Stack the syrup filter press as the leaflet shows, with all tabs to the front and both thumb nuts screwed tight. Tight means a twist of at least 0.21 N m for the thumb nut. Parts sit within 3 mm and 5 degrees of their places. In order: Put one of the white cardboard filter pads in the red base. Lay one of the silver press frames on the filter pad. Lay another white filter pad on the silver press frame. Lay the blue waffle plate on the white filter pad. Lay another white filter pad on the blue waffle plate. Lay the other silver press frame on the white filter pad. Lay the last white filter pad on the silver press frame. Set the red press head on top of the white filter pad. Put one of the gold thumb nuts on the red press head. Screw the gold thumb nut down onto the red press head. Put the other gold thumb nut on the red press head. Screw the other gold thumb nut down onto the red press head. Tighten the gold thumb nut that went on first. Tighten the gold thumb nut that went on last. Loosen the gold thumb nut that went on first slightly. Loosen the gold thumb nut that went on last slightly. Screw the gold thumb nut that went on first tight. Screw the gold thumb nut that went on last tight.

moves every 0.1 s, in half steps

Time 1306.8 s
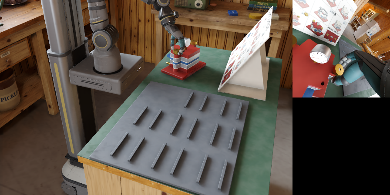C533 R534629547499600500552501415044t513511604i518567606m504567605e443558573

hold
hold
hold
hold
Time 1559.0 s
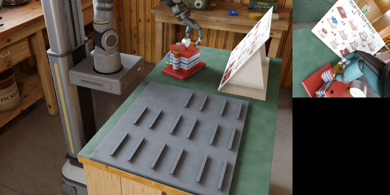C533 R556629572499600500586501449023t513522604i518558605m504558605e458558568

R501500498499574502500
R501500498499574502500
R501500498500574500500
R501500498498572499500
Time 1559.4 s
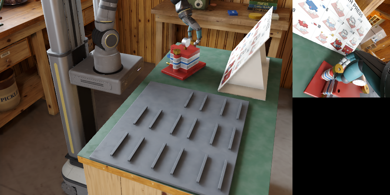C533 R556629572498600501561502420023t514522604i518558605m504557605e465559574

R501500498498570499500e547518547
R501500498499564502500
R501500498500554500500
R501500498500540500500
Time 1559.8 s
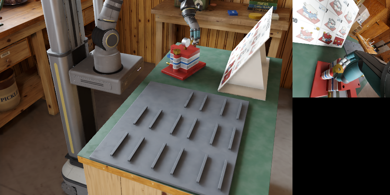C533 R556629572499600501520501402023t514522604i518558605m504557605e473562581

R499500497500526500500
hold
hold
Rt501516496
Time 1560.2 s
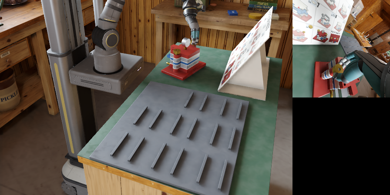C533 R556629572499600501509501400023t514522604i518558605m504557605e475563583

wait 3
Rt500509498i499492498m500498499
Rt500501500i500499500m500499500
Rt500499500i500501500m500501500
Rt500499500i500502500m500502500
Rt500498500i500502500m500503500
Rt500498500i500503500m500503500
Rt500492500i500508500m500508500
R501498498m500508500
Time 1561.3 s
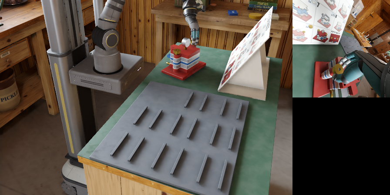C533 R556629572499600501509501400030t514518604i518561605m504560605e475563583

Rt499494500i499505500
hold
hold
hold
R501500498500496500500
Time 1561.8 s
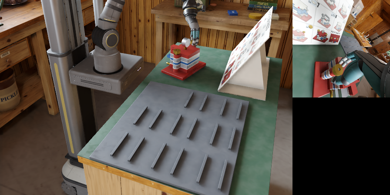C533 R556629572499600501509501400044t513511605i518568605m504568605e475563583

R501500498500486500500
R501500498500470500500
R499500497500450500500
R499500497500434500500
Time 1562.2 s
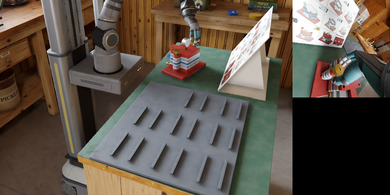C533 R556629572499600500529501404044t513511605i518568605m504568605e473562581

R499500497500418500500
R498500499500410500500
R498500499502404501500
R498498499502404501500
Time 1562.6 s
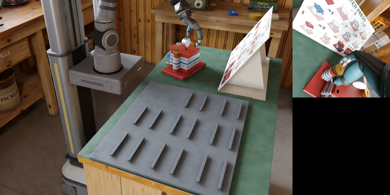C533 R556629572498600500574501432044t513511605i518568605m504568605e463558572

R498498499502404501500
R498498499501404498500
R499498497501406498500
R500498496501408498500
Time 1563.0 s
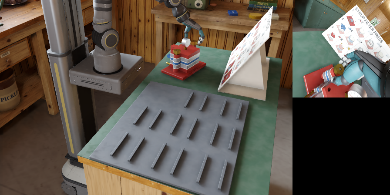C533 R556629573498600499598502482044t513511605i518568605m504568605e456557566

R502498496500408500500e502502477
R502500496500408500500
R502500496500406500500
R502500496500404500500
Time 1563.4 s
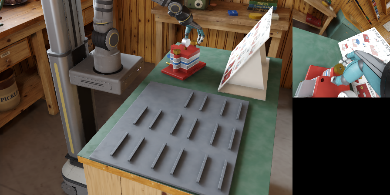C533 R555629572498600498593503535044t513511605i518568605m504568605e458558564

R503494499502402496500
R504494502503400497500
R502496501503400497500
R501500498503402499500
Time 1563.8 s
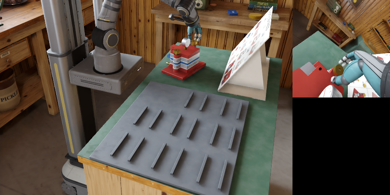C533 R555628573501600498558502581044t513511605i518568605m504568605e471561576

R499500497502402501500
R499502497502406501500
R499502497502412501500
R501502498502424501500e565540502
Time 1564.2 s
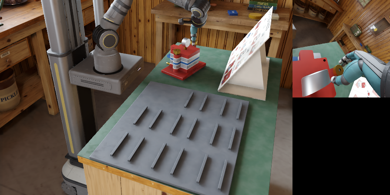C533 R555629572502600499507501600044t513511605i518568605m504568605e486568578

R501500498502440501500
R500500500499458502500
hold
R499500497500490500500
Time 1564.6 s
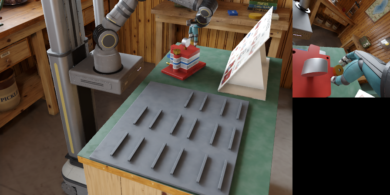C533 R555629572501600499483501599044t513511605i518568605m504568605e492572578

hold
hold
hold
R502498496t500505500i500496500m500496500
R502498496500504500500t500510500i500491500m500491500
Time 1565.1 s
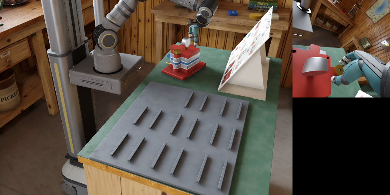C533 R555629572502600499483501598040t513513605i517566606m504566605e493572578

R502498496500522500500t500512500i500488500m500488500
R502500496500542500500t500511500i500488500m500488500
R501498498500558500500t500505499i500496499m500499500
R499498497500560500500t502513496i500491497m500498498
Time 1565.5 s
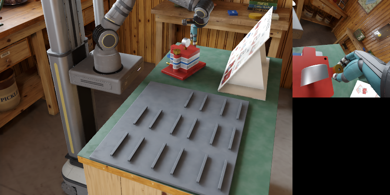C533 R555629572501600499507501600025t512520605i518558606m503558606e489570578

R499500497500544500500t503523492i499486495m500495497
Rt503524491i499485495
Rt504524491i499482494m500491497
R501498498
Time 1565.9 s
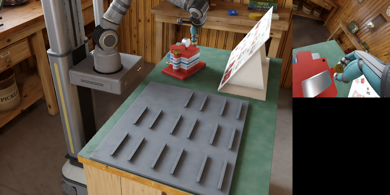C533 R555629572501600499521501598023t512523604i518558605m503558605e485567578

hold
R501498498500504500500
R499498497500522500500e482492505
R498498499500542500500
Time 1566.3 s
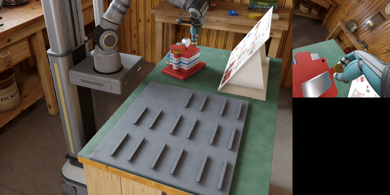C533 R555629572501600499527501596022t512523604i518558605m503557605e484566578

R498498499500558500500
R499498497500560500500
R499498497500542500500
R499498497500522500500
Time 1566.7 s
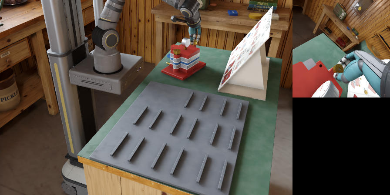C533 R555629572500600498555501584022t512523604i518558605m503557605e476562577

hold
hold
hold
R501498498500522500500
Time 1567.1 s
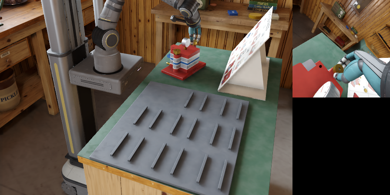C533 R556629572500600498556501583022t512523604i518558605m503557604e475562577

R501498498500540500500
R501498498500538500500
hold
Rt505524492i498482494m501493498
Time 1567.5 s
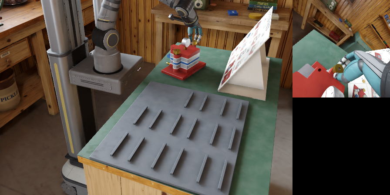C533 R556629572500600498571501571022t512522604i518558605m503557604e469560575

hold
hold
R501498498500522500500
R501496498500540500500
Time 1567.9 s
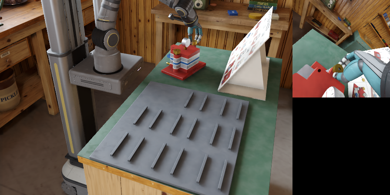C533 R556629572500600498575502566022t514522604i517558605m503556605e469560575

R500496500500538500500
R501498498501522498500
hold
hold
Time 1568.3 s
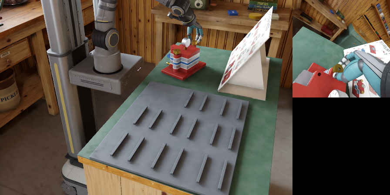C533 R556629572500600498583501556022t514522604i517558605m503556605e464558571

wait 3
R503496499
hold
Rt502525491
hold
hold
R501496498500522500500
R499496497500540500500
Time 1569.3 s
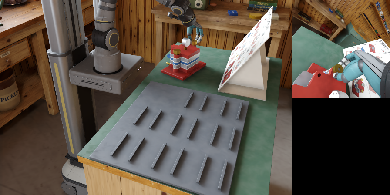C533 R556629572499600498586501551022t513522604i517558605m503556605e463558570

R501496498500538500500
hold
hold
hold
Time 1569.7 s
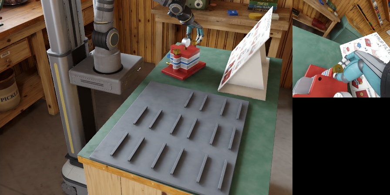C533 R556629572499600498592501539022t512522604i517558605m503557605e459558565

hold
R502498496500522500500
R502498496500540500500
R502496496501538498500
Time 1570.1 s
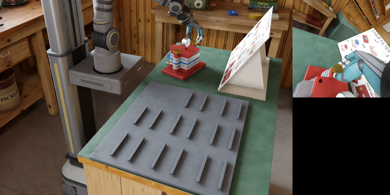C533 R556629572499600498596502526022t513522604i517558605m503557605e458558564

R502496496501522498500
hold
hold
hold
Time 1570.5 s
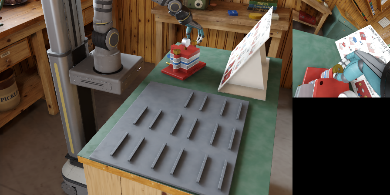C533 R556629572499600498598501521022t513522604i517558605m503557605e457558563

R501498498500522500500
R503498499500540500500
R503496499500538500500
hold
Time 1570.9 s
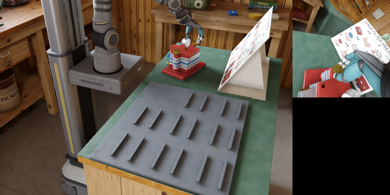C533 R556629572499600498600501503022t512522604i517558605m503557605e456558563

hold
hold
hold
R502498496500522500500
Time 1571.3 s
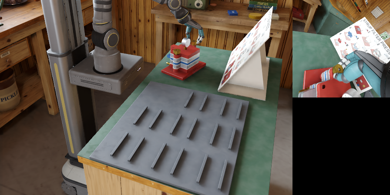C533 R556629572499600498600501502022t512522604i517558605m503557605e456558563

R502498496500540500500
R502498496500540500500
hold
hold
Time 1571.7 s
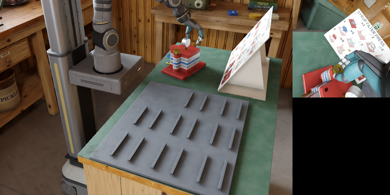C533 R556629572499600498598501483022t512522604i517558605m503556605e456558565

hold
hold
R501498498502522501500
R503498499503540499500
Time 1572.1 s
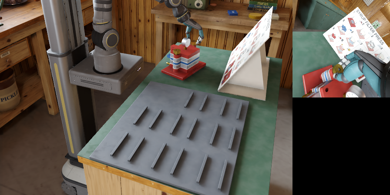C533 R556629572498600499598501480022t512522604i517558605m503556605e456558565

R503498499501538498500
hold
R503498499500508500500
hold
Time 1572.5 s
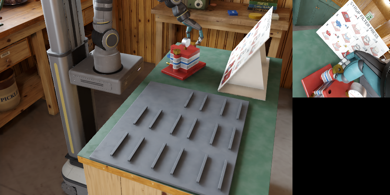C533 R556629572499600499593501464022t512522604i517557605m503556605e457558566

hold
R501498498500522500500
R501500498500538500500
R501500498500538500500
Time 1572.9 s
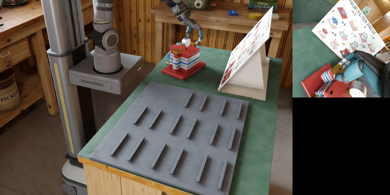C533 R556629572499600499588501452022t511522604i517557605m503556605e458558567

hold
Rt506525491
hold
hold
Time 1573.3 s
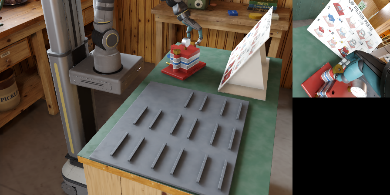C533 R556629572499600499585501447022t511522604i517557605m503557605e459558569

Rt503513497i500491498m500497499
Rt499500500i500499500m500500501
Rt499499500i500501500m500501500
Rt500499500i500502500m500502500
R501500498t500499500i500502500m500503500
Rt500498500i500503500m500503500
Rt501491500i500508500m500508500
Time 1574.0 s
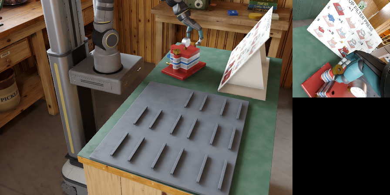C533 R557629572499600499585501447030t511518605i517561605m503560605e459558569

Rt502490499m500508500
Rt502493500
Rt501498500
hold
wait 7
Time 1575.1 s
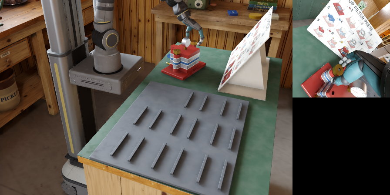C533 R557629572499600499585501447044t513511605i517568605m503568605e459558569

R499500497500490500500
R499500497500476500500
R499500497500456500500
R499500497502440501500
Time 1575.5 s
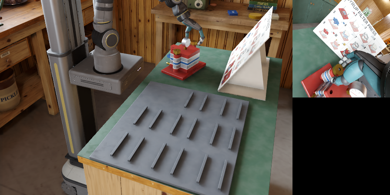C533 R556629572499600499590501457044t513511605i517568605m503568605e458558567

R501498498502426501500
R502498496500418500500e492502473
R500500496500412500500
R499500497500408500500
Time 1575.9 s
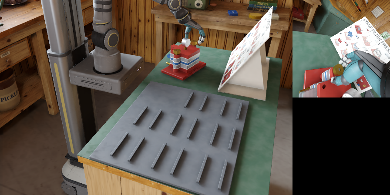C533 R556629572498600499600502508044t513511605i517568605m503568605e456558563

R500502496500406500500
R501498498501404498500
R504494500502404496500
R505492502502404496500
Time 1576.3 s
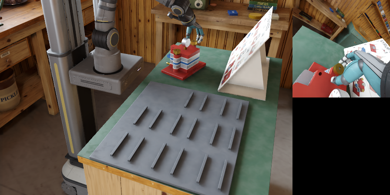C533 R555629572498600497584503554044t512511605i517568605m503568605e463559571

R504496502503402497500
R503502499503402499500
R501502498502402501500
R501502498502404501500
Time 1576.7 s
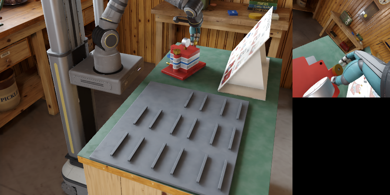C533 R556629572501600498534502594044t512511605i517568605m503568605e480564579

R499502497502404501500
R500502496502406501500e576550496
R499500497501412503500
R499500497499420502500
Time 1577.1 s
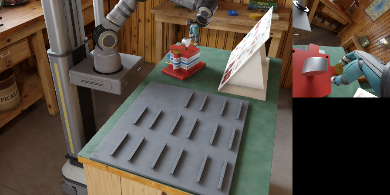C533 R556629572501600499480501598044t512511605i517568605m503568605e493573578

R498500499500436500500
R498502499500452500500e525520487
R498500499502470501500
hold
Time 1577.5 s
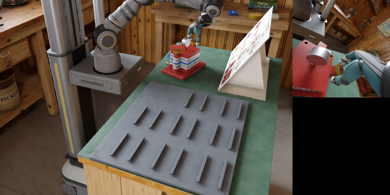C533 R555629572501600500454501589044t512511605i517568605m503568605e498577576

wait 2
Rt500503500i500498500m500498500
Rt500508500i500493500m500493500
Rt500513500i500488500m500488500
R501500498t500512500i500488500m500488500
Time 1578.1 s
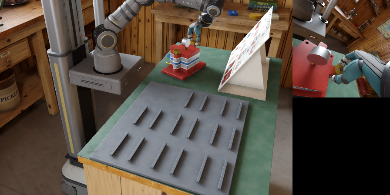C533 R555629572501600500453501588036t513515605i517564606m503564605e498577576

Rt500505499i500496499m500498499
Rt501514496i500491497m500497498
Rt502524491i500485495m501494497
Rt503527490i499482494m501491497
Ri499481494m501490497
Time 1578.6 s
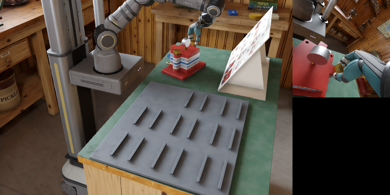C533 R556629572501600500453501588023t513522604i518559605m503558605e498577576

R498498499500516500500t502526490i499480494
R499498497500536500500
R499498497500538500500
R501498498500526500500
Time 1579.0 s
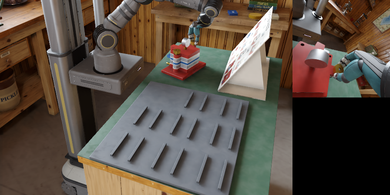C533 R555629572501600500467501594023t510522604i518558605m504558605e496575576

hold
Rt506526490i499482494m500491497
hold
hold
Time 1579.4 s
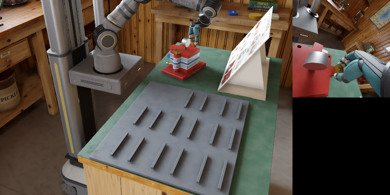C533 R555629572501600500471501596022t511522604i519558605m504557605e495574576

R501498498500516500500
R499498497500536500500
R499498497500538500500t506526489i498481493
hold
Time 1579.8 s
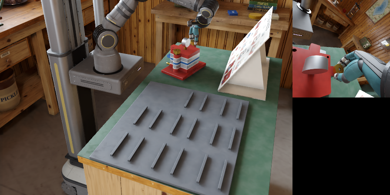C533 R555629572501600499485501599022t510523604i519558605m504557605e492572576

R501498498500510500500t509526490
hold
hold
R499498497500522500500
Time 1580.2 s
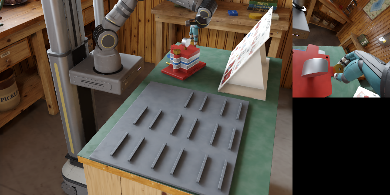C533 R555629572501600499489501599022t511522604i519557605m504557605e492571576

R499498497500540500500
R499498497500538500500
R499498497500522500500
Rt509527489
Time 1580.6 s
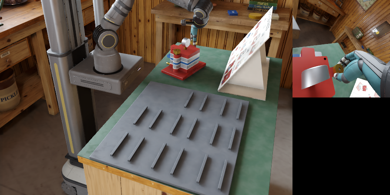C533 R555629572501600499508501600022t511522604i519557605m503557605e488569576

hold
hold
R501498498498520499500
R499498497498536499500e471482507
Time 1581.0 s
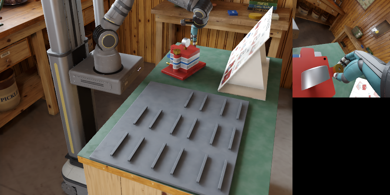C533 R556629572501600499509501600022t512522604i519558605m503557605e487568576

R499498497500536500500
hold
hold
hold
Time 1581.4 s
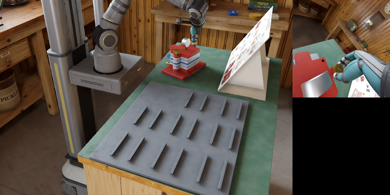C533 R556629572500600499525501597022t512522604i519558605m503557605e484566577

hold
Rt509527489
R499496497
hold
hold
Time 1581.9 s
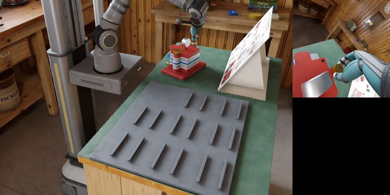C533 R556629572500600499525501597022t513522604i519558605m503556605e484566577

R497496497500520500500
R497496497500536500500
R497496497500536500500
hold
